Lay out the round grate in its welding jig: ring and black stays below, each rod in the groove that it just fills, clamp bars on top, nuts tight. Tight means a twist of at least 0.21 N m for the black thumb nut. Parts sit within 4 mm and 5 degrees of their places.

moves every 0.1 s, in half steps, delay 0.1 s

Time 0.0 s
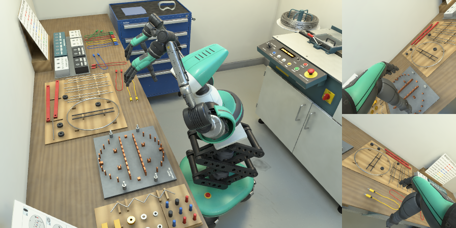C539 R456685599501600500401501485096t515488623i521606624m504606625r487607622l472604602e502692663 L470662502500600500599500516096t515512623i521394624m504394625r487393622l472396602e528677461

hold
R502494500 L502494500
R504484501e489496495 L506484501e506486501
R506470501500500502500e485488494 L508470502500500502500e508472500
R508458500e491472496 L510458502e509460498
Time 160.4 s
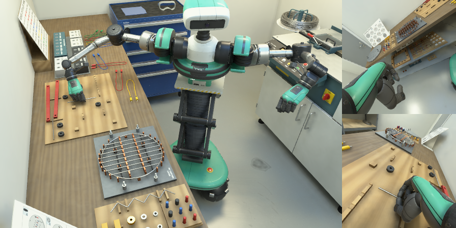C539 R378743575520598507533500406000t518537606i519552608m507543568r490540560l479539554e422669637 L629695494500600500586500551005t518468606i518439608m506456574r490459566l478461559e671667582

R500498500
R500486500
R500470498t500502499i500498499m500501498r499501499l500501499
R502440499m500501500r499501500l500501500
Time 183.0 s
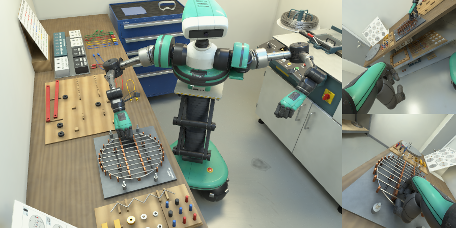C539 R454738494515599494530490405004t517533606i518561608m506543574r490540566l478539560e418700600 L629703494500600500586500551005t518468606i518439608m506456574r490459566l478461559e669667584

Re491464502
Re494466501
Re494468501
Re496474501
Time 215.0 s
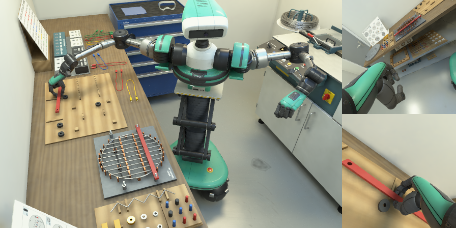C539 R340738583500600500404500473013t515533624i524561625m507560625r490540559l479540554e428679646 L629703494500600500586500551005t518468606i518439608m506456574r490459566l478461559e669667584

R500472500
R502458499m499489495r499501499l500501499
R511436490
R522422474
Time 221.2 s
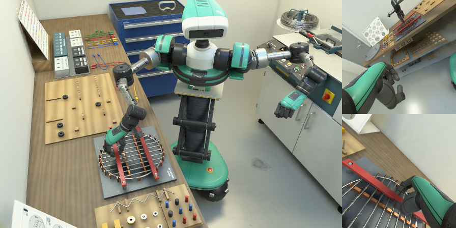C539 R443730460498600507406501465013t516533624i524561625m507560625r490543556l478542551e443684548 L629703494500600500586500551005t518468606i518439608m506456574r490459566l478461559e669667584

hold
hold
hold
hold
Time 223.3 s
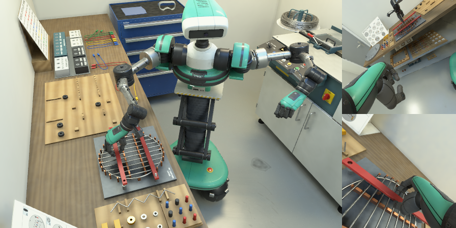C539 R444728460498600507406500465013t516533624i524560625m507560625r490543556l478542551e444684548 L629703494500600500586500551005t518468606i518439608m506456574r490459566l478461559e669667584

hold
hold
R500496500
R500492500
R500490502
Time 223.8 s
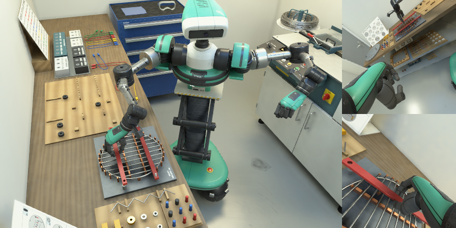C539 R444728460498600507406500465013t516533624i524560625m507560625r490543556l478542551e444683547 L629703494500600500586500551005t518468606i518439608m506456574r490459566l478461559e669667584

R497492505
R495496505
hold
R500502500
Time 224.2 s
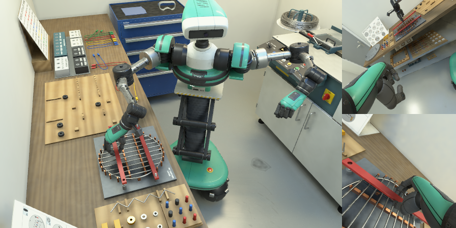C539 R443727460498600507406500465013t516533624i524560625m507560625r490543556l478542551e443683548 L629703494500600500586500551005t518468606i518439608m506456574r490459566l478461559e669667584

R500502500
R500504500
R500504502
R500506502
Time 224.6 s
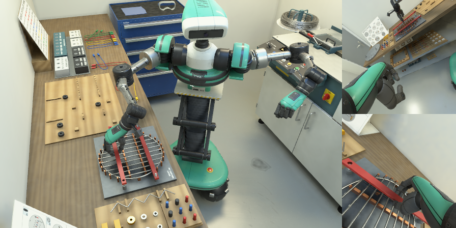C539 R443727460498600507406500465013t516533624i524560625m507560625r490543556l478542551e443684548 L629703494500600500586500551005t518468606i518439608m506456574r490459566l478461559e669667584

R500508500
R500510500
R502510500
R502510500
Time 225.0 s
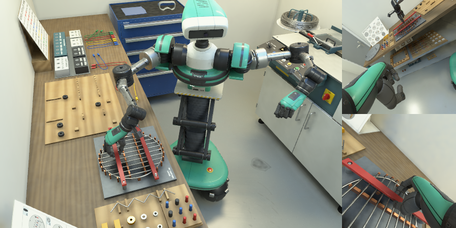C539 R443730460498600507406500465013t516533624i524560625m507560625r490543556l478542551e443684548 L629703494500600500586500551005t518468606i518439608m506456574r490459566l478461559e669667584

R500510500
R500508500
R500508500
R500506502
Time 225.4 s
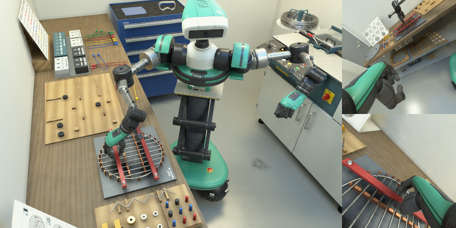C539 R443732460498600507406500465013t516533624i524560625m507560625r490543556l478542551e443686548 L629703494500600500586500551005t518468606i518439608m506456574r490459566l478461559e669667584

hold
R500498500
Rm498491496
hold
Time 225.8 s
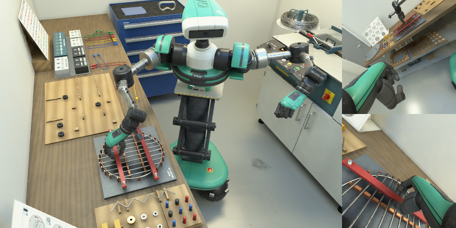C539 R443732460498600507406500465013t516532624i524560625m507560625r490543556l478542551e443686548 L629703494500600500586500551005t518468606i518439608m506456574r490459566l478461559e669667584

hold
hold
hold
Rt501513496i499494498m500494498
Rt500502500i500499500m500499500
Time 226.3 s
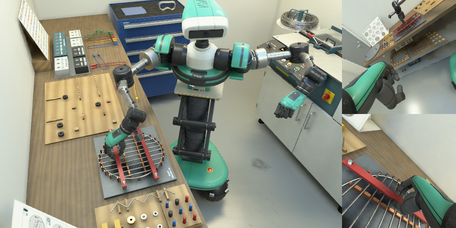C539 R443732460498600507406500465013t515533624i524560625m505560625r490543556l478542551e443686548 L629703494500600500586500551005t518468606i518439608m506456574r490459566l478461559e669667584

Rt500499500i500501500m500501500
R500500500t500499500i500502500m500502500
Rt500499500i500502500m500502500
Rt500498500i500503500m500503500
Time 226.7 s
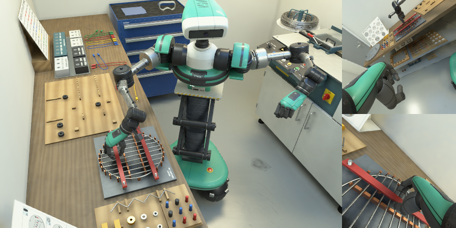C539 R443732460498600507406500465017t515530625i524562625m505561625r490543556l478542551e443686548 L629703494500600500586500551005t518468606i518439608m506456574r490459566l478461559e669667584

Rt500495500i500506500m500507500r500498502l500499502
Ri500507500m500507500r500499504
Rt500497500i500506500m501504500r500497505l501498506
Ri500502500m501502500r500499506l501499503
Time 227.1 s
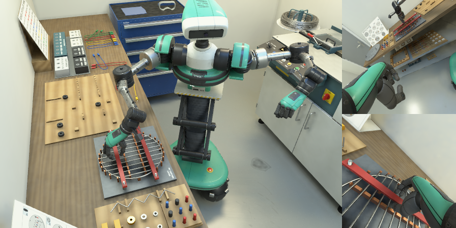C539 R443732460498600507406500465028t515525625i523569625m506568625r490541559l478541553e443686548 L629703494500600500586500551005t518468606i518439608m506456574r490459566l478461559e669667584

R500494502l501498505
R500480502i500499500r500500504l500499504
R490462506500498500500t500501500i500499500l500499503
R468448521498494500500m500499500r500500502l500500502
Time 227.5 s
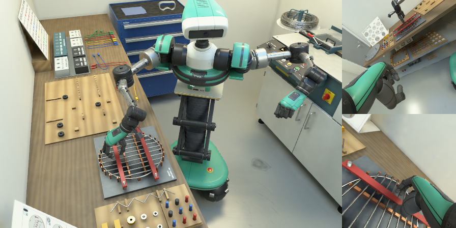C539 R443730460498600507406500465029t515525625i523569625m506569625r490540564l478539558e443685548 L629703494500600500586500551005t518468606i518439608m506456574r490459566l478461559e669667584

R444450538498490500500t500496500i500504500m500504500
R420470551498488500500t500494500i500506500m500506500r500500501
R408492559499486498500
R406500560499486498500e439498584
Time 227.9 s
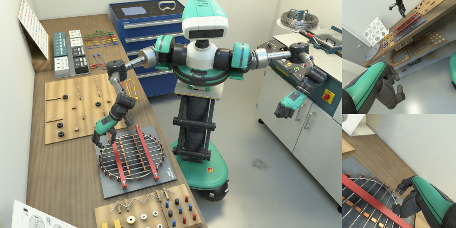C539 R427722471498600505410500457038t515521625i524573625m506574625r490540566l478539560e430683562 L629703494500600500586500551005t518468606i518439608m506456574r490459566l478461559e669667584

R408500559496486499500e448494584
R408498559496488499500
R408498561498488500500
R408500561499486498500
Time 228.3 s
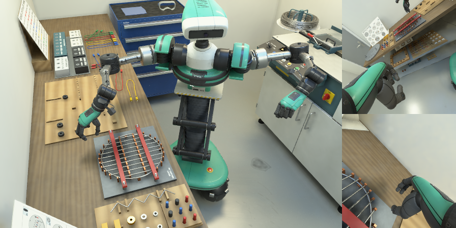C539 R410722481498600503414500449040t515520625i524574625m506575625r490540566l478539560e422683576 L629703494500600500586500551005t518468606i518439608m506456574r490459566l478461559e669667584

R408502561499486498500
R406500558498488500500
R409506557498488500500
R416514554496488499500
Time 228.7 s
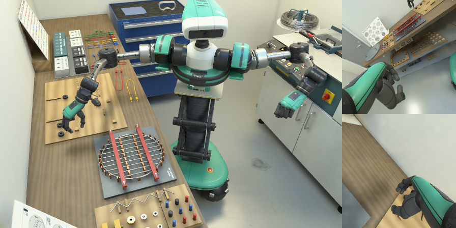C539 R390722494499600502419500441040t515520625i524574625m506575625r490540566l478539560e417683592 L629703494500600500586500551005t518468606i518439608m506456574r490459566l478461559e669667584

R427522549498490500500
R447520535498492500500
R466518521
R479512512500498500500
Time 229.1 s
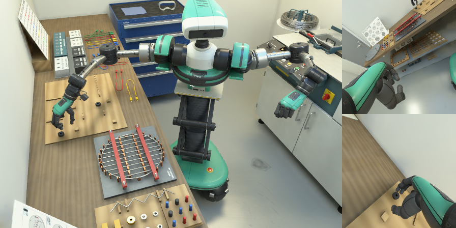C539 R375727503500600500424500435040t515520625i523574625m506575625r490540566l478539560e416682602 L629703494500600500586500551005t518468606i518439608m506456574r490459566l478461559e669667584

R488508507500498500500
R493504504
R495502503
hold
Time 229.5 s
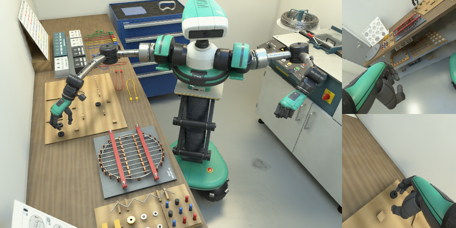C539 R373728505500600500424500435040t515520625i523574625m506575625r490540566l478539560e416683603 L629703494500600500586500551005t518468606i518439608m506456574r490459566l478461559e669667584

R500500500
hold
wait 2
R493504494
R487512485
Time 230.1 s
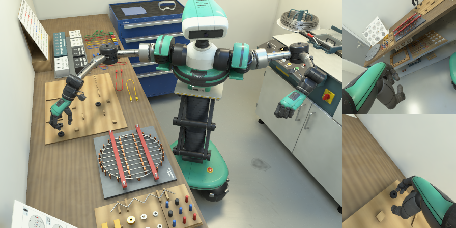C539 R373728504500600500424500435040t515520625i523574625m506575625r490540566l478539560e416683602 L629703494500600500586500551005t518468606i518439608m506456574r490459566l478461559e669667584

R482526479
R482534479
R489532487
R495526495
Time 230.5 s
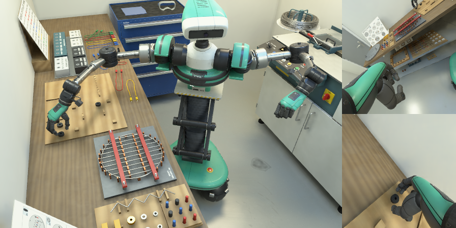C539 R369735500500600500424500435040t515520625i524574625m506575625r490540566l478539560e416685597 L629703494500600500586500551005t518468606i518439608m506456574r490459566l478461559e669667584

R498518500e500498498
R500512502e499494498
R500506500
R500506500
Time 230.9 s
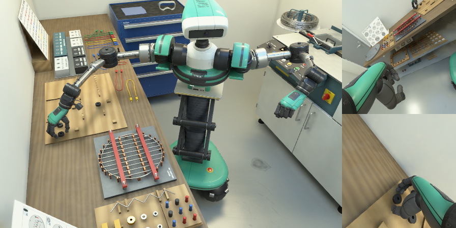C539 R369738500500600500424500435040t515520625i524574625m506575625r490540566l478539560e416684597 L629703494500600500586500551005t518468606i518439608m506456574r490459566l478461559e669667584

hold
hold
Rt500505500i500497500m500497500
Rt500507500i500495500m500495500
Rt500507500m500495500
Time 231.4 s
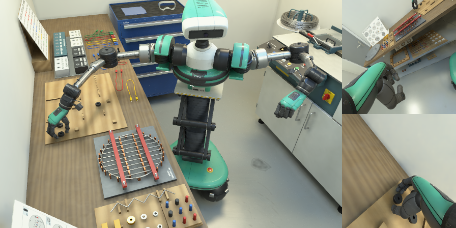C539 R369738500500600500424500435036t515522625i523573625m506573625r490540566l478539560e416684597 L629703494500600500586500551005t518468606i518439608m506456574r490459566l478461559e669668584

Rt500506500i500495500m500495500
Rt500505500i500495500m500495500
Rt500502500i500495500m500495500
Rt500500499i500495500m500500499
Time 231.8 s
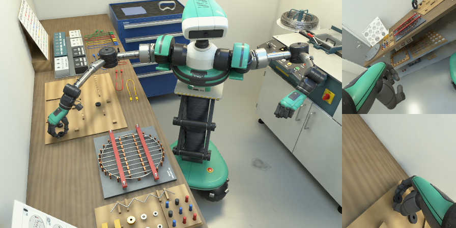C539 R369738500500600500424500435025t515527625i524566625m506568626r490540566l478539560e416684597 L629703494500600500586500551005t518468606i518439608m506456574r490459566l478461559e669668584

Ri500495500m500501499
Ri500497500
Rt501507499i500498499m500496499l501500499
Rt501511498i499498499m500493499r500500497l501500497
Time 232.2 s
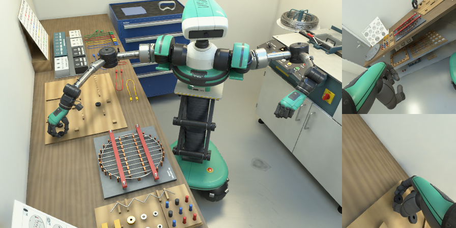C539 R369738500500600500424500435024t515527624i524562626m506569625r490540566l478539560e416684597 L629703494500600500586500551005t518468606i518439608m506456574r490459566l478461559e669668584

Rt501508499i500499499m500495499
Rt500507498i499498499m500495499r500500497
Rt500508498i500497499m500494498r500500497l501500497
Rt500509498
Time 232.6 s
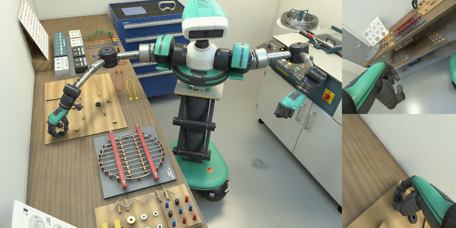C539 R369738500500600500424500435020t516530624i523562625m507567625r490540563l479539556e416684597 L629703494500600500586500551005t518468606i518439608m506456574r490459566l478461559e669668584

Rr500500497
Rr500500497l500500498
R500498500l500500498
R500486500
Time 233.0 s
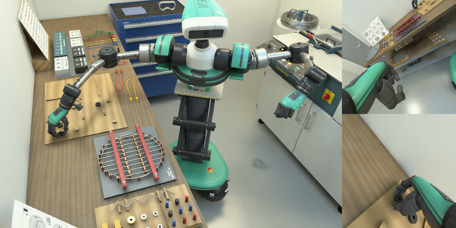C539 R369738500500600500424500435020t516530624i524562625m507567625r490540559l479539554e416684597 L629703494500600500586500551005t518468606i518439608m506456574r490459566l478461559e669668584

R502466500r500501498l500501498
R508438502500504500500
R518420500500506500500
R548428499500508500500t499509497i499497499r499501499l500501499
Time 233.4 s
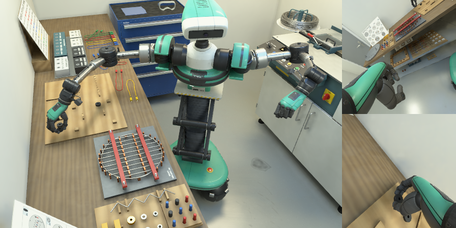C539 R370729500500600500423500436020t516530624i524562625m507567625r490541557l479540552e416683597 L629703494500600500586500551005t518468606i518439608m506456574r490459566l478461559e669668584

R579450498500508500500t499511497i499496499m499493498
R597476496500508498500t500512497m499492498r499501499
R604492495500508498500t500513496m499492497r500502499l500501500
R606500494502508499500i499495499m500491497
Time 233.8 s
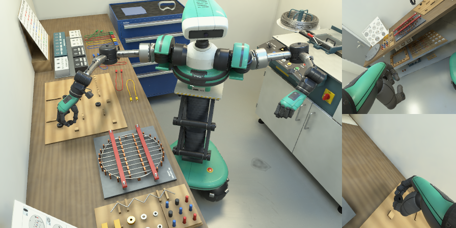C539 R390720499500600499419499442019t515530624i523562625m506567625r490542556l478541551e416681600 L629703494500600500586500551005t518468606i518439608m506456574r490459566l478461559e669668584

R608502494502508499500
R608504494500508498500
R608504496500508500500e504498474
R602508495502508500500e503498470
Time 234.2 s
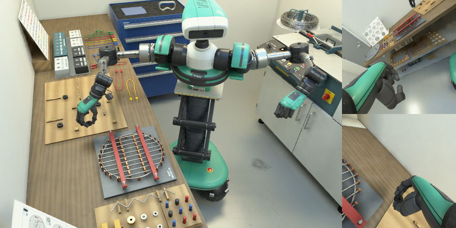C539 R412720498500600499415499447019t515530624i523561625m506567625r490543556l478542551e416682596 L629703494500600500586500551005t518468606i518439608m506456574r490459566l478461559e669667584

R589510496502508499500
R566514497502506499500
R546506496500504498500
R529506500t500511497i500497499m500492497
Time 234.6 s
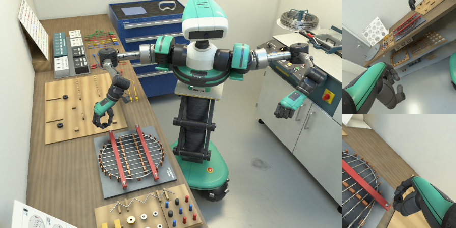C539 R426722498499600500413499451019t515530624i523561625m506567625r490543556l478542551e417682591 L629703494500600500586500551005t518468606i518439608m506456574r490459566l478461559e669668584

R518504500t499509498i500498499m500493498
R510502500
R506502499
hold
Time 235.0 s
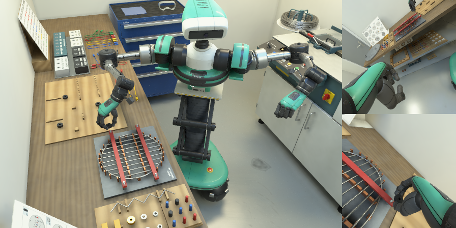C539 R430723498500600500413500451020t514530624i524562625m506567625r490543556l478542551e417683589 L629703494500600500586500551005t518468606i518439608m506456574r490459566l478461559e669668584

hold
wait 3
R500502498
R501506496
R503510497
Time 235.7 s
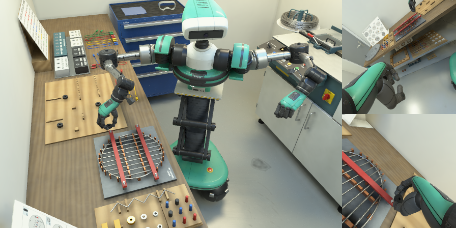C539 R430723497500600500413500451020t514530624i524562625m506567626r490543556l478542551e417683588 L629703494500600500586500551005t518468606i518439608m506456574r490459566l478461559e669668584

R503510497
R500510498
R500508500
R500510500
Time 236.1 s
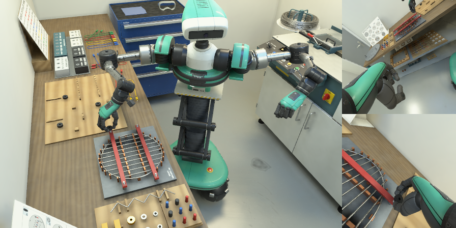C539 R431726497500600500413500451020t514530624i524562625m506567626r490543556l478542551e418683588 L629703494500600500586500551005t518468606i518439608m506456574r490459566l478461559e669668584

R500510500
R500512500t501510497i500499500m500492497
R500500500t501511497i500498500m500491497
Rt501512497
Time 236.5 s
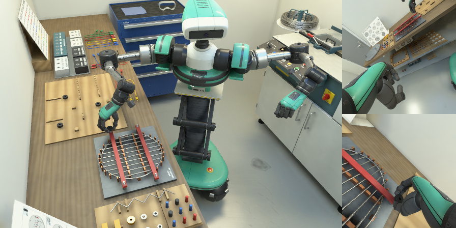C539 R431726497500600500413500451019t515530624i524562625m506567625r490543556l478542551e418684588 L629703494500600500586500551005t518468606i518439608m506456574r490459566l478461559e669668584

Ri499497499
hold
R500500502
hold
